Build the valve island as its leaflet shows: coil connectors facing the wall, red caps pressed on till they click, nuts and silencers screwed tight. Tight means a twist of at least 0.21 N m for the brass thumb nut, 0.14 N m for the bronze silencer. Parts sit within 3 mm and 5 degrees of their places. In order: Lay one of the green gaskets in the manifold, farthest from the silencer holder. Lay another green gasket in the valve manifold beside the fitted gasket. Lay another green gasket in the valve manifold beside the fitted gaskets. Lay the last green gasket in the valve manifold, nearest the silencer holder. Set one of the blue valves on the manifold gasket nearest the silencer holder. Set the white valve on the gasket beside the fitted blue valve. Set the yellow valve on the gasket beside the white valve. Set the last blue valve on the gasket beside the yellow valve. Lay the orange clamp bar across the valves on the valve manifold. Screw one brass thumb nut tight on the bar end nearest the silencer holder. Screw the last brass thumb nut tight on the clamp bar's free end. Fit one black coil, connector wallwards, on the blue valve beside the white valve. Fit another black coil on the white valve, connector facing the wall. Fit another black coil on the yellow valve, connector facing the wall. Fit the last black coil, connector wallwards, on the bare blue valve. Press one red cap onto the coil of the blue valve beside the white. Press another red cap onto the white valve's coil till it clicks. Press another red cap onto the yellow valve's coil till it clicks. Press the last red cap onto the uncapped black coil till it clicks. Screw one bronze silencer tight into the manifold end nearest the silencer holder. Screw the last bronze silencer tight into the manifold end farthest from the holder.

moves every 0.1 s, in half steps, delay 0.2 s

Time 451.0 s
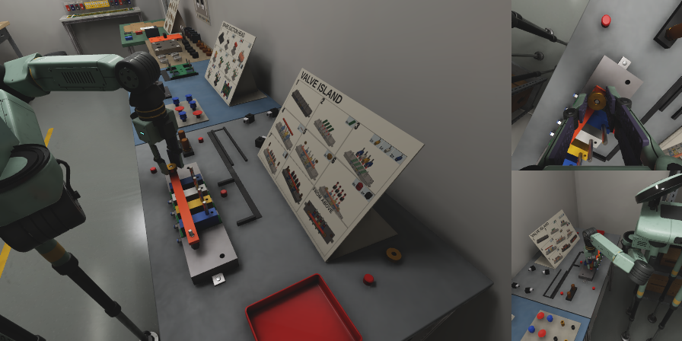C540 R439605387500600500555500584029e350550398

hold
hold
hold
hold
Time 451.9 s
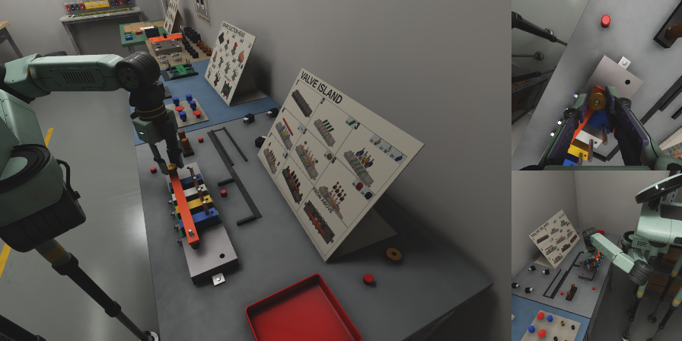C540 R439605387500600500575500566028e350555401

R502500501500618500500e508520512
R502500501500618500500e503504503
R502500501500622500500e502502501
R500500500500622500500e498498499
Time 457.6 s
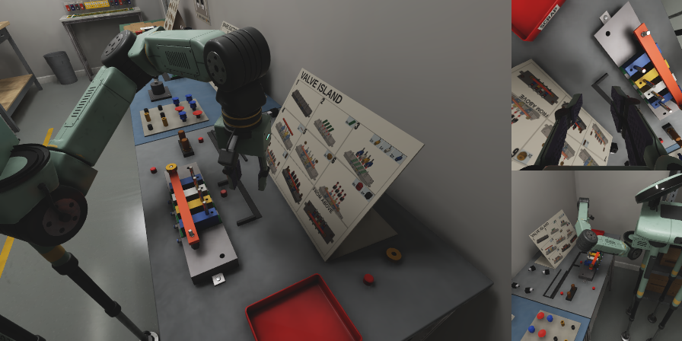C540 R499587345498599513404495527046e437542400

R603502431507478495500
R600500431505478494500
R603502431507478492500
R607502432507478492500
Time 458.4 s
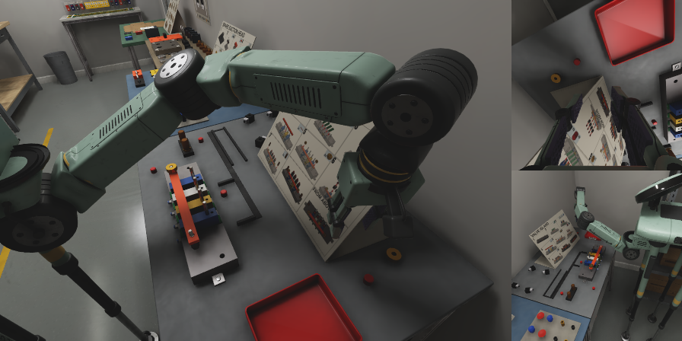C540 R544587316497598522400498495046e475544356

R587510523507484492500
R574522540507486492500
R558558543507484492500
R541594541509482492500
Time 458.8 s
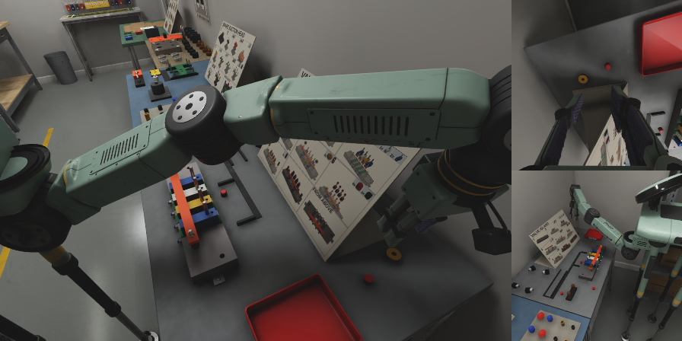C540 R564591318497597526402503481046e482552333

R526610534509482492500
R515602519505484494500
R506578508504490495500
R502556504
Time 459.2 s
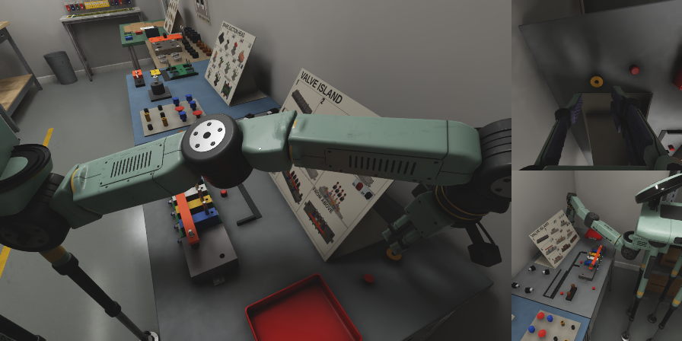C540 R569610323498595530405507470046e485562335

R500528503500498500500
hold
R500500500
hold
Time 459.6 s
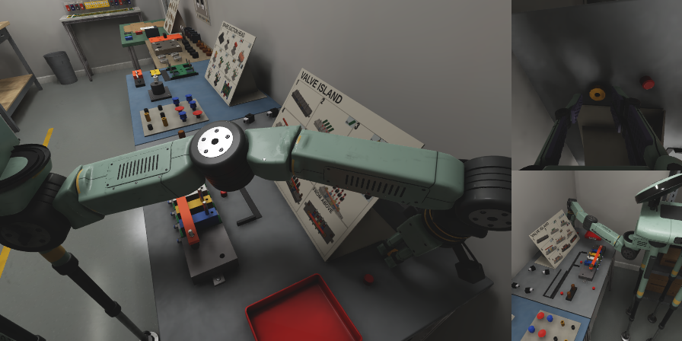C540 R569617324498595531406508467046e486565337

R500504500
R499516504500502500500
R498526506
R499524507
R499516504
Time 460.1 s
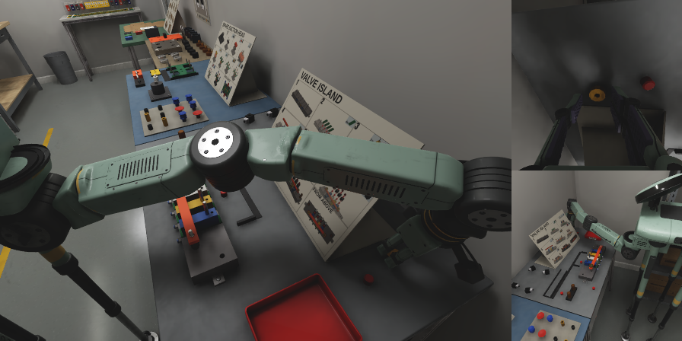C540 R569620325498595531406508468046e486565339

R499506502
hold
R500498500500502500481
hold
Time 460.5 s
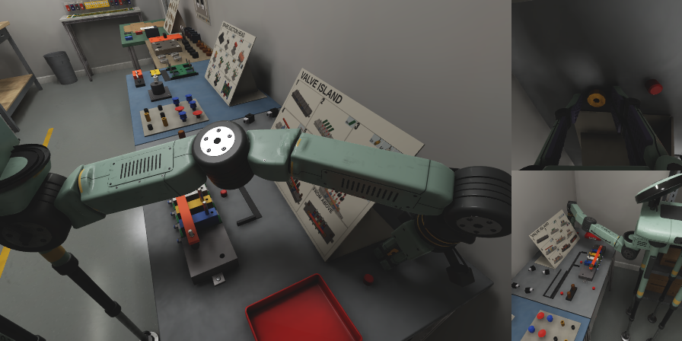C540 R568622325498595531406508468046e486566340

R500500500
hold
hold
hold
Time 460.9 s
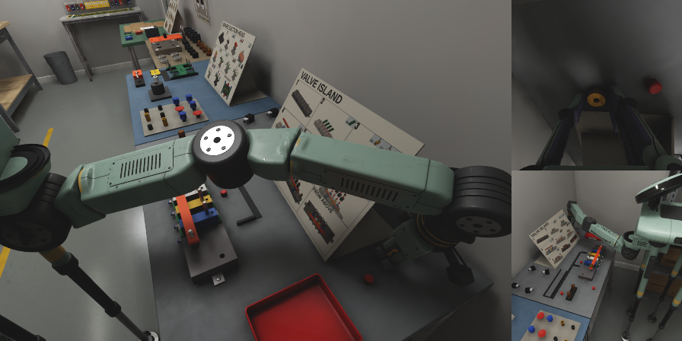C540 R568622325498595531405508469029e486566341

hold
R500500500500500500497
hold
hold
hold
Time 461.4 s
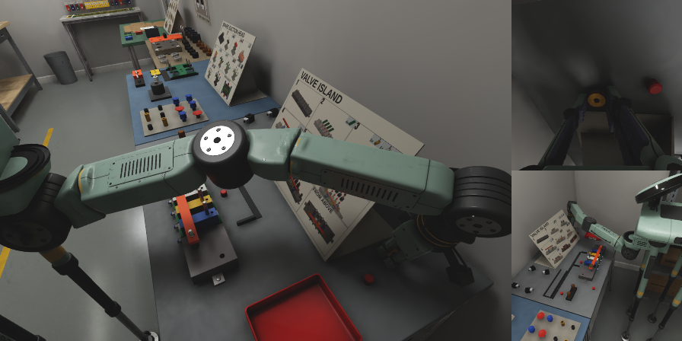C540 R568622325498595531405508469029e486566341

hold
R500488500
R500474500
R498454499
R497436497
R492410491500498500500
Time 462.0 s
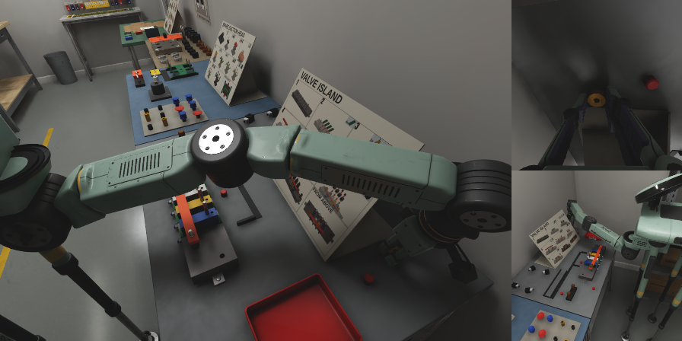C540 R568617325498595531405508469029e486564340

R482398479
R461414460500498503500
R440442444500498503500
R416472453500498503500
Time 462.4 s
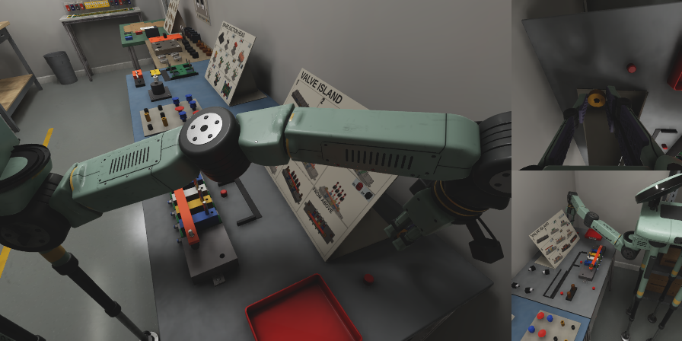C540 R564598320497595530406508468029e483555336

R399490473500496503500
R391500497497496503500
R384502510e452456594
R384500523498498506500e448460587
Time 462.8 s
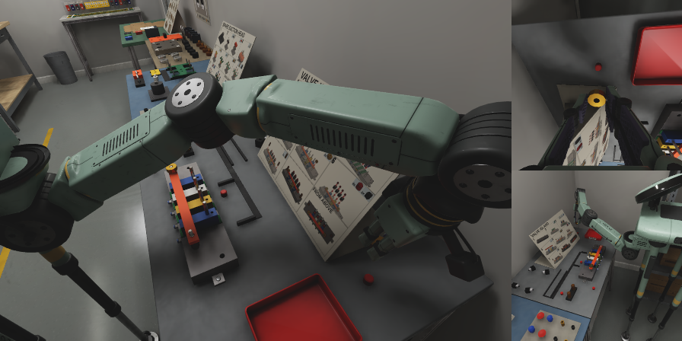C540 R544594314497595530406507467029e477546352

R383500528498496506500e452480585
R387502532498496506500e457502585
R386502533e451500580
R389500533499496504500
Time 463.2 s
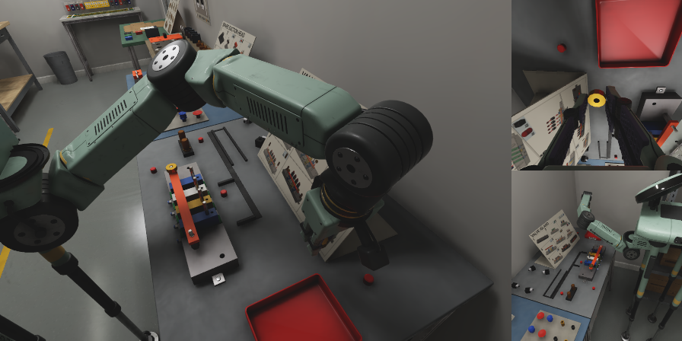C540 R519594319495595529406505465029e466540371

R386500533499496504500e448504569
R385500535499496507500e455522570
R387502534e450518563
R387502534
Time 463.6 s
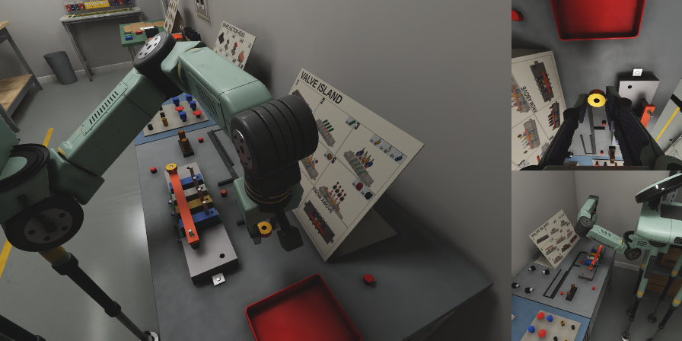C540 R492594327492595529407503463029e454541386

R389500533499498504500
R394502530498496506500
R407506527
R431516522
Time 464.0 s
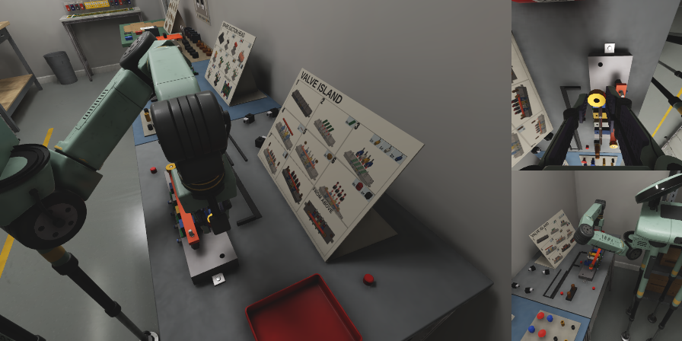C540 R472594332491596528407502463029e440542397

R457524513
R479518506
R494506500500498503500
hold
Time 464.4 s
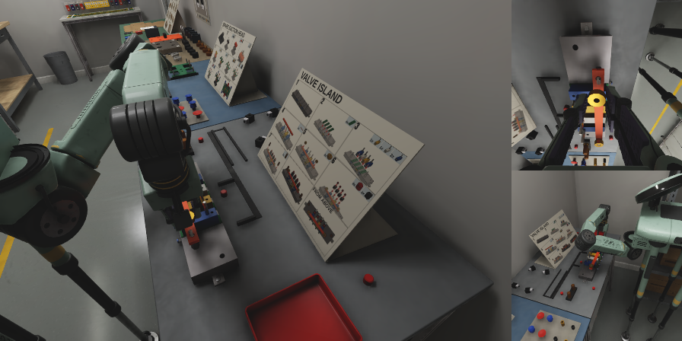C540 R461598336490596528408501462029e434544402

hold
R505502486501500496500
R509504471502500491500
R507504477
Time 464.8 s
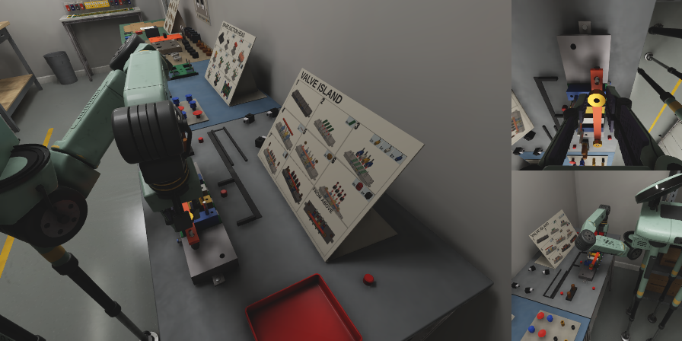C540 R462598334490596528408502461029e435543401

R502504491500500497500
R500508500
R500510500
R500514500
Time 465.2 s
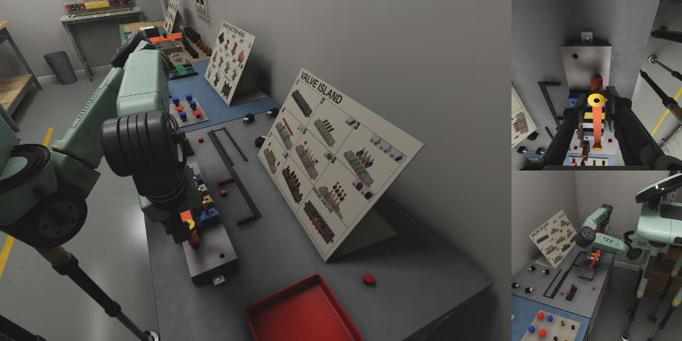C540 R463599331493596529408505461029e437541399

R500514500
R500512500
R500508500
R500504500
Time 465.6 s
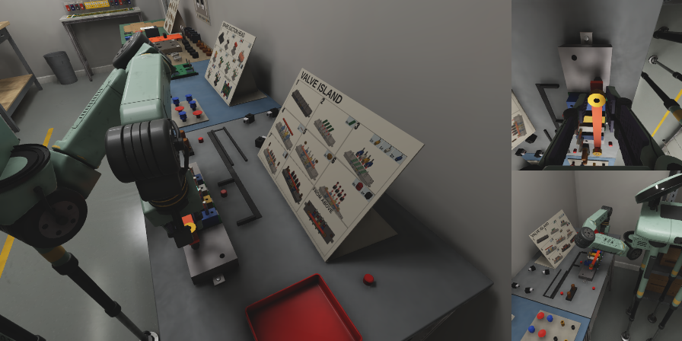C540 R463602332493596529408505461029e438542399

hold
hold
R500500500
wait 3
R500500500500500500511
hold
hold
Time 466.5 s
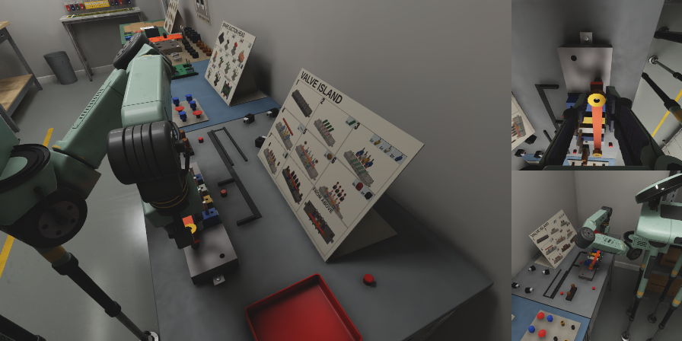C540 R463602332493596529408505461029e438542399

hold
hold
hold
hold
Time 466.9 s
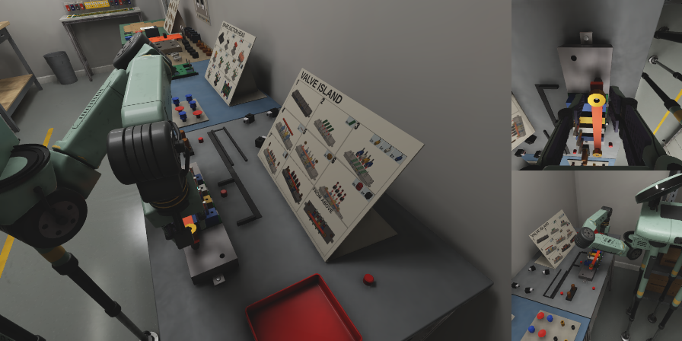C540 R463602332493596529408505461040e438542399

hold
R500500500496500499500
R499504502487500497500
R497506503478500494500
R499506504470500492500
R500506503468500494500
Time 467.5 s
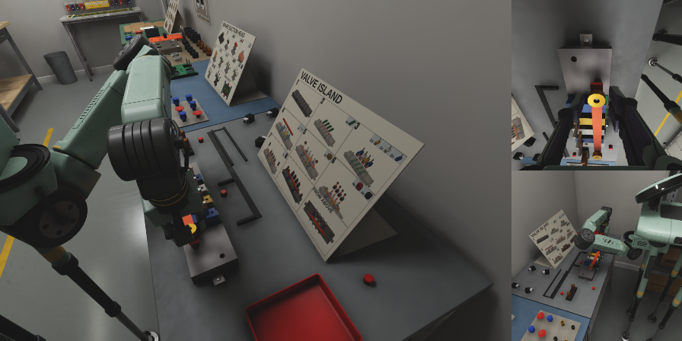C540 R463603332495598520408504461040e434547404

R500504503474500493500
R500502500481492494500
R500500500491468498500
R500500500497440500500
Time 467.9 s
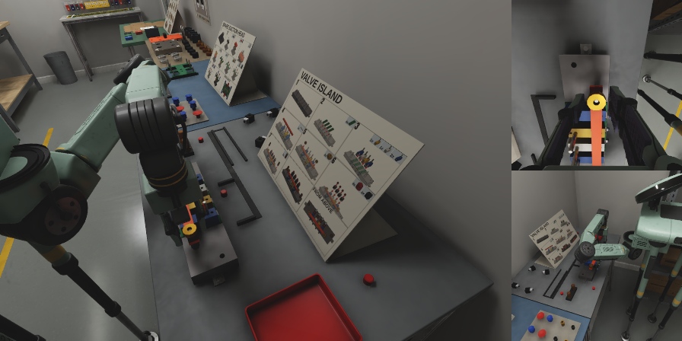C540 R463604332500600502408501460040e425559412

R500500500500414500500
R499500502500396500500e475462492
R500500500500388500500e491486498
R500500500497390500500e493496499
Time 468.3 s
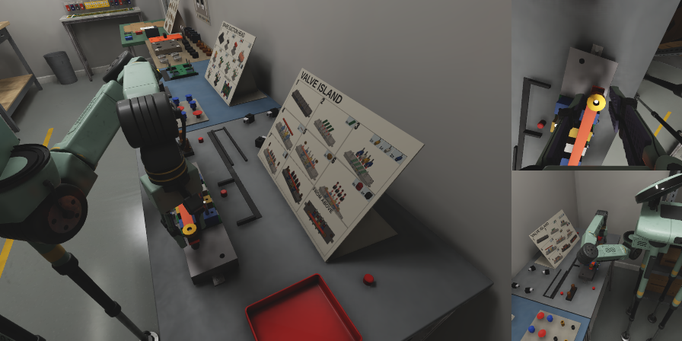C540 R462604332500600500448500414040e419550411

R500500500498390499500e493496499
R500500500500388500500e499500502
R500500500500390500500e502500501
R500500500499388502500e503506503
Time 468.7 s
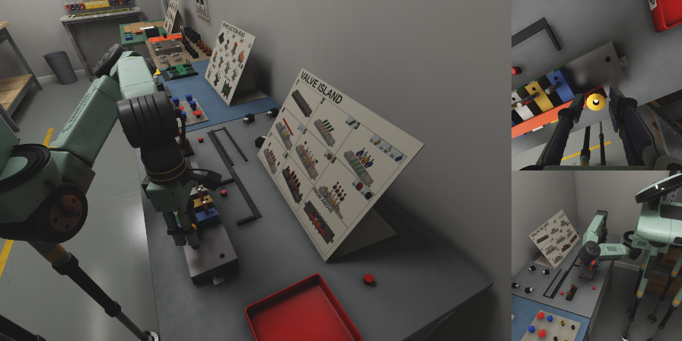C540 R462604332501600500517500401040e418550411

R500500500498388499500e502504501
R500500500498390499500e498500499
R500500500500402500500e488480495
R500500500499414502500e493486496
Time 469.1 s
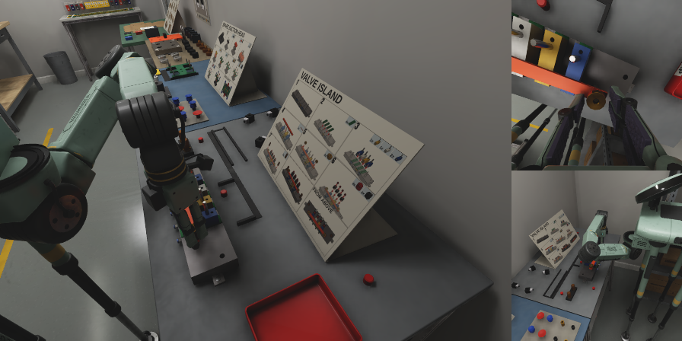C540 R463604332501600500584499445040e418550411

R500500500500434500500e497492497
R500500500500458500488
R500500500500480500500
hold
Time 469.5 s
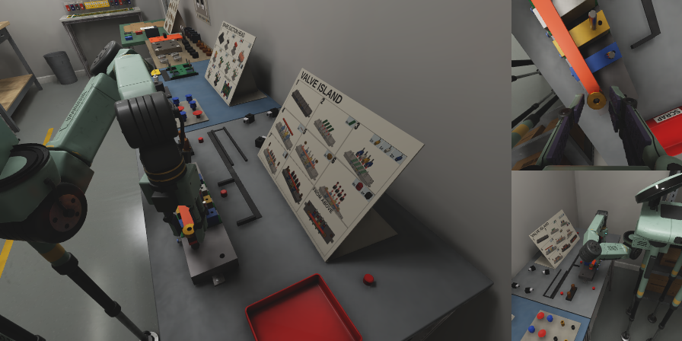C540 R463604332501600500600499502039e416547410

hold
R502500501500500500497
hold
hold
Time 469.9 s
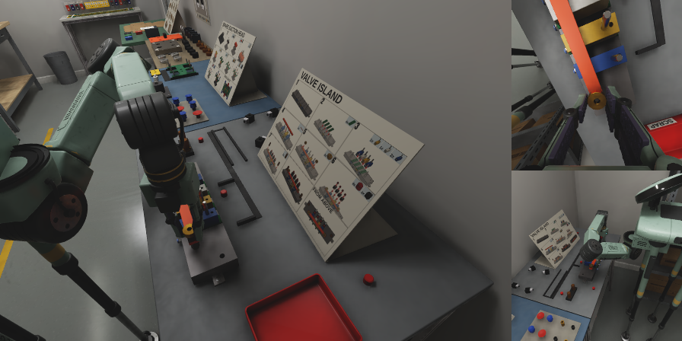C540 R462604332501600500600499505029e416547410

R500500500500502500496
R500500500500502500508
hold
hold
